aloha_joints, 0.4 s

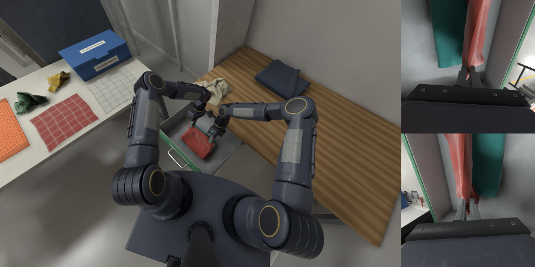R joints 1 83 29 78 -41 54 -14, 415 54 784, -37 21 -90, 79 -44 -43, 7. L joints 15 79 26 68 -60 77 -82, 491 194 775, -37 21 -90, -79 44 43, 7. Torso joints 590. Base. Head 15 62. Camera 37 18 1584, 45 12 -88, 26 -97 0
[0.257, 1.383, 0.450, 1.185, -1.043, 1.341, -1.427, 0.07, 0.018, 1.452, 0.513, 1.356, -0.710, 0.945, -0.242, 0.07, 0.590, 0.000, 0.000, 0.000, 0.262, 1.082]

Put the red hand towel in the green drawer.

[0.257, 1.387, 0.453, 1.179, -1.051, 1.321, -1.435, 0.04, 0.011, 1.446, 0.499, 1.361, -0.722, 0.927, -0.225, 0.04, 0.590, 0.000, 0.000, 0.000, 0.259, 1.081]
